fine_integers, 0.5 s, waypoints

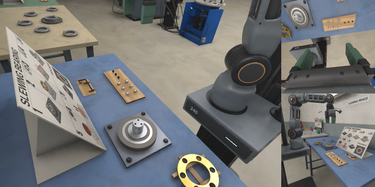R 346 -258 335, 0 0 -100, 0 -100 0, 94. Base. Camera 663 214 482, -47 -61 -63, -83 55 8
34585,-25839,33543,-31415,-2,41,9400,0,0,0

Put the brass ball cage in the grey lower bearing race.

34358,-25838,33621,-31417,-1,-1,9400,1155,0,-1
